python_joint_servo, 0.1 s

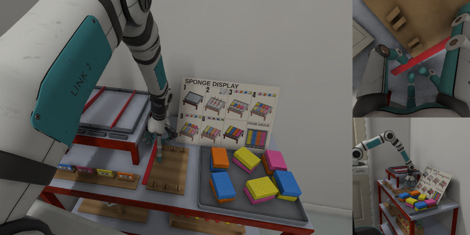R joints -4 57 92 9 31 -102, 615 65 8, -1 8 -100, -15 98 8, 32, tips 0 -24 132, 112 -36 130, 14 19 133, -14 19 132, -112 -36 130. Torso joints 759. Base. Camera 99 -156 596, 76 20 -62, 29 -96 5
arm.servo_j([-0.078, 0.990, 1.611, 0.158, 0.549, -1.781])
arm.gripper.move(0.032)
arm.move_thumb(0.000, -0.024, 0.132)
arm.move_index(0.112, -0.036, 0.130)
arm.move_middle(0.014, 0.019, 0.133)
arm.move_ring(-0.014, 0.019, 0.132)
arm.move_little(-0.112, -0.036, 0.130)
torso.move(0.759)
base.move(0.000, 0.000, 0.000)

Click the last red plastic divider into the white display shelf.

arm.servo_j([-0.093, 0.994, 1.607, 0.105, 0.548, -1.717])
arm.gripper.move(0.033)
arm.move_index(0.114, -0.037, 0.128)
arm.move_middle(0.015, 0.019, 0.132)
arm.move_little(-0.114, -0.037, 0.128)
